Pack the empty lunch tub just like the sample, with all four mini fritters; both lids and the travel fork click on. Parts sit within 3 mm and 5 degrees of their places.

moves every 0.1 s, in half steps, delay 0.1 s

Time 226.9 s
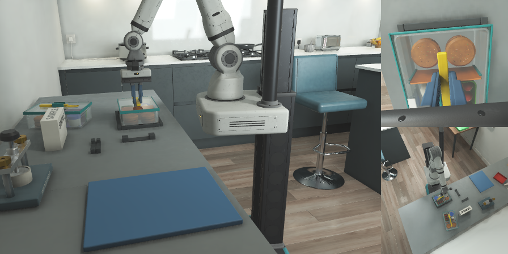C518 R445578558500600500404500473012e497442567

R500504500
R500504500
R500504500
R500504500
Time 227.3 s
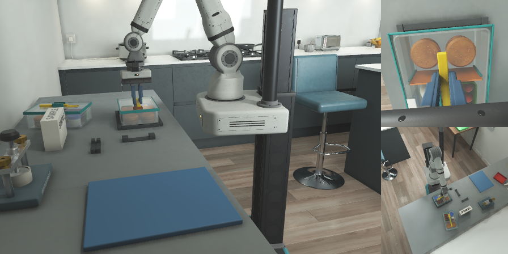C518 R445579558500600500404500473012e496443567

R500504500
R500504500
R500504500
R500500500
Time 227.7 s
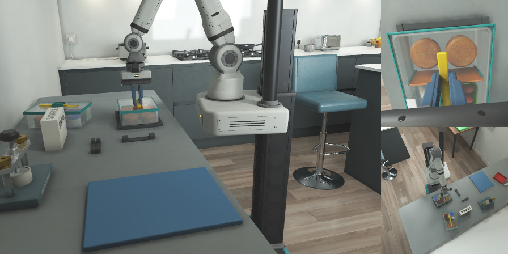C518 R445579558500600500404500473012e496443567

hold
hold
hold
hold
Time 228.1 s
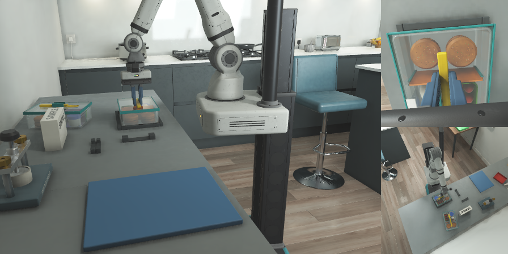C518 R445579558500600500404500473012e496443567

hold
hold
hold
hold
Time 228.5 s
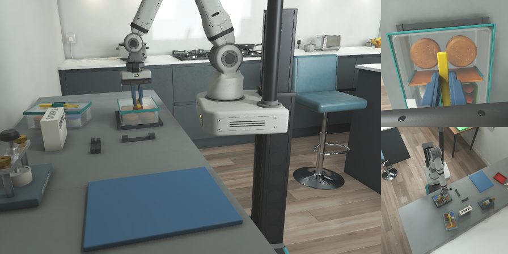C518 R445579558500600500404500473012e496443567

R500502500
hold
hold
R500504500
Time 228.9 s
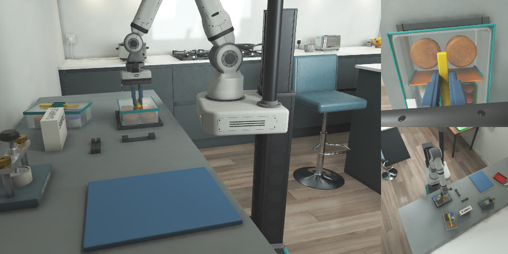C518 R445579558500600500404500473012e496443567

R500506500
hold
R500508500
R500500500
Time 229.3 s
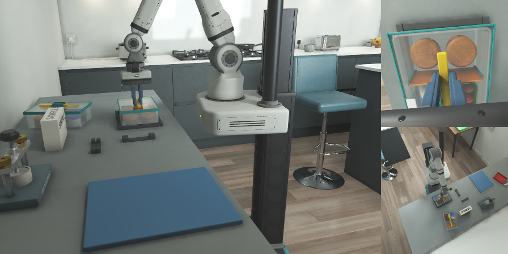C518 R445579558500600500404500473012e496443567

hold
hold
hold
hold
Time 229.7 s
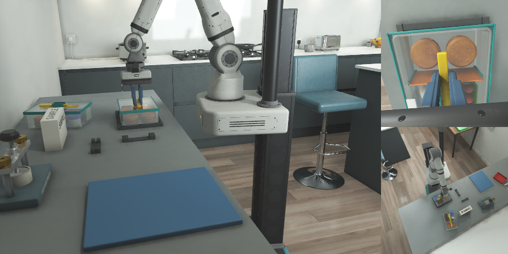C518 R445579558500600500404500473012e496443567

hold
hold
hold
hold
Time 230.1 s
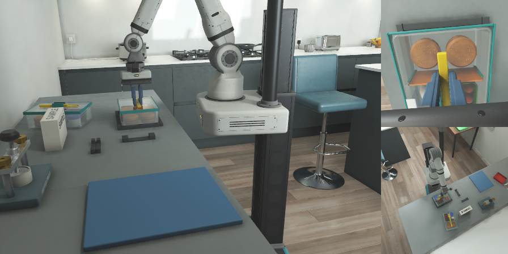C518 R445579558500600500404500473012e496443567

hold
R500498500
hold
hold
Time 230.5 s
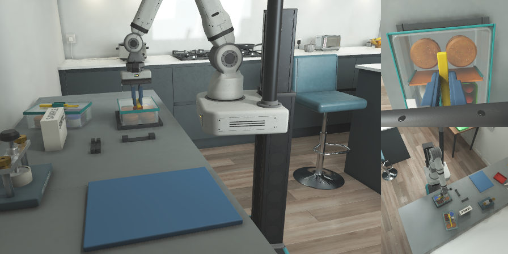C518 R445579558500600500404500473012e496443567

R500496500
hold
R500500500
hold
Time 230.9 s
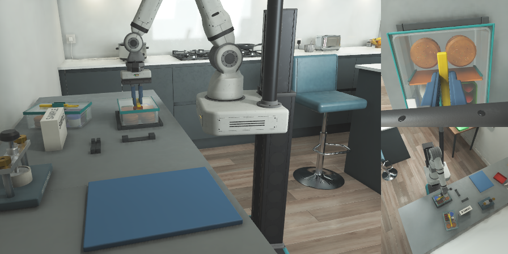C518 R445579558500600500404500473012e496443567

hold
hold
hold
hold
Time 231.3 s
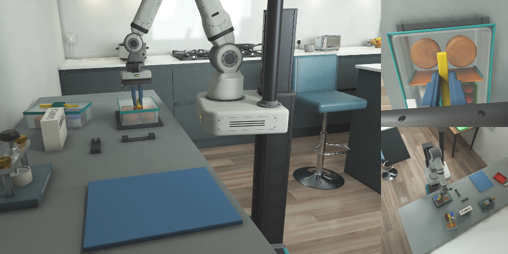C518 R445579558500600500404500473012e496443567

R500500500500500500521
hold
hold
hold
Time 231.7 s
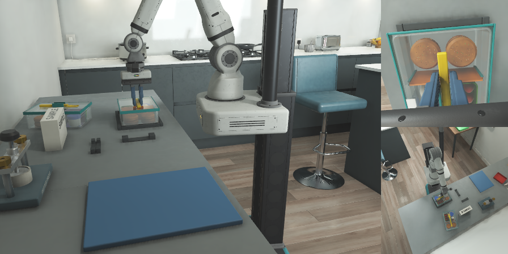C518 R445579558500600500404500473019e496443567

hold
hold
hold
hold
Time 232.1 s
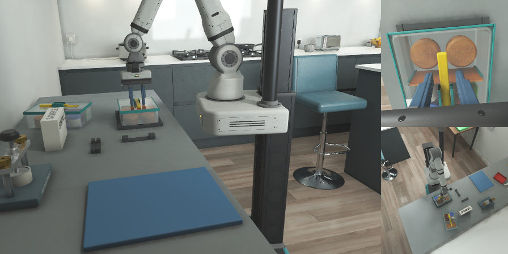C518 R445579558500600500404500473033e496443567

R500484500
R500466500500500500506
R500450502
R499442506500502500519
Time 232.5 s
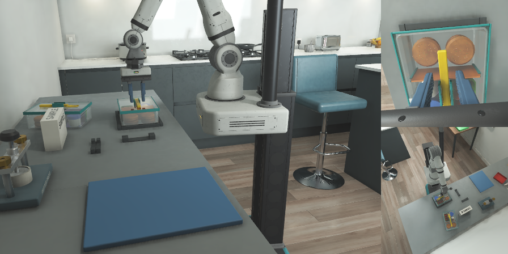C518 R445575558500600500404500473033e499442567

R498438525500504500500
R498438544500506500522
R496444561500506500500
R495450565500506500520
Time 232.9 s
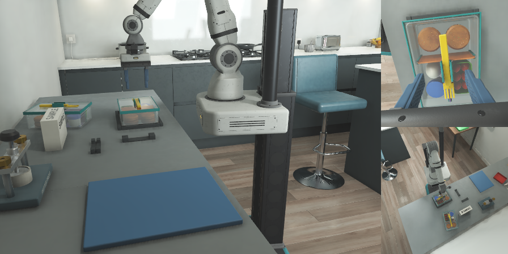C518 R445562564500600500403500476066e510438570

R493454567500508498500
R495452565501508498520
R495452567502508500500
R495452565502506500515
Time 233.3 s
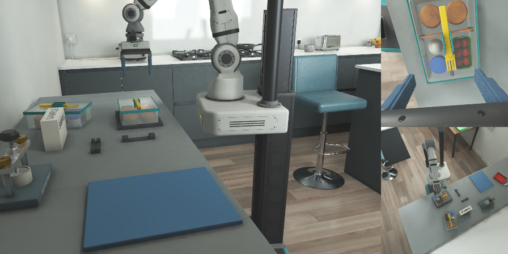C518 R443552578500600500402500482095e517437574

R497458558502506500500
R497466548502506500505
R498474535
R498480525500504500500
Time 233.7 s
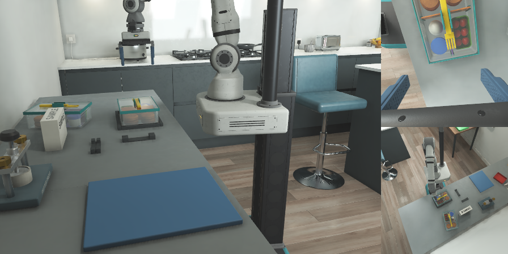C518 R443544589500600500401500486110e521437575

R499490513
R499498504
R500500500
hold
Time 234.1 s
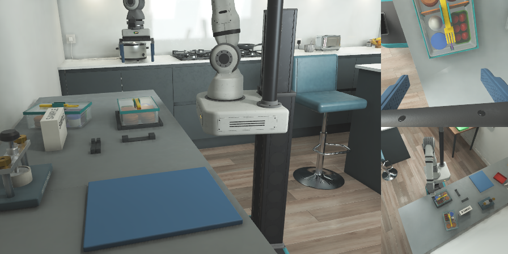C518 R443542592500600500401500487110e521437575

hold
hold
hold
hold
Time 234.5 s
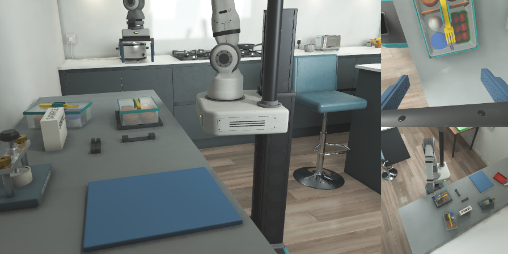C518 R443542592500600500401500487110e521437575

hold
hold
hold
hold
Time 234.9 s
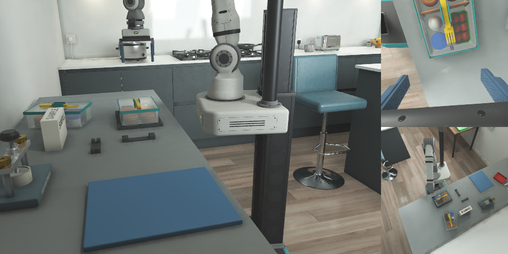C518 R443542592500600500401500487110e521437575

hold
hold
hold
hold
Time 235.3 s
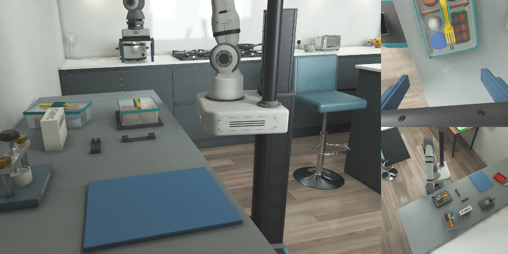C518 R443542592500600500401500487110e521437575

hold
hold
hold
hold
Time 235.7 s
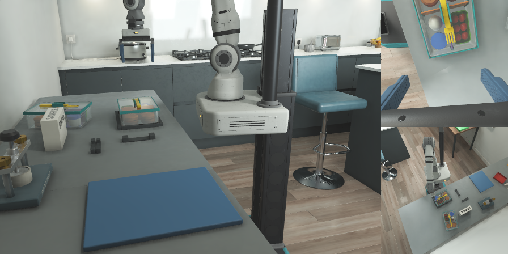C518 R443542592500600500401500487110e521437575

done
